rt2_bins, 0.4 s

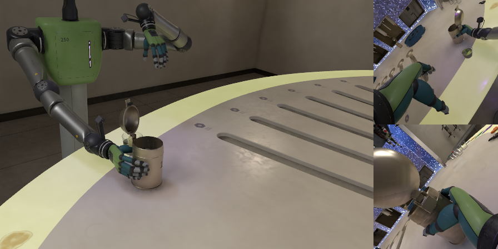R 867 -8 96, 55 84 1, 84 -55 2, 96, tips 16 -8 124, 20 104 124, 3 101 125, -13 102 122, -28 105 101. L 446 224 293, 0 0 -100, -100 -2 0, 96, tips 15 12 123, 21 -106 124, 4 -106 125, -13 -107 122, -28 -104 102. Camera 1693 -456 643, -74 53 -41, 55 83 8

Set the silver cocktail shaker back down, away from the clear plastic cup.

0 127 128 128 129 128 128 0 128 124 127 128 131 127 128 132 128 128 132 128 128 130 126 128 128 128 128 128 128 0 128 128 128 128 128 128 128 128 128 128 128 128 128 128 128
